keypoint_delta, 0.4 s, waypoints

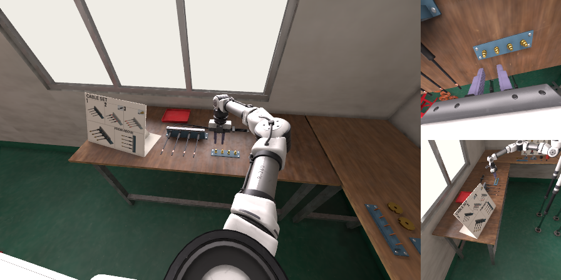R 47 611 589, -2 97 -23, 99 0 -13, 27. Base. Camera 1474, 0 71 70, 100 0 0

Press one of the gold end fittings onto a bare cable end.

R485524495492502512512502513 B500500500
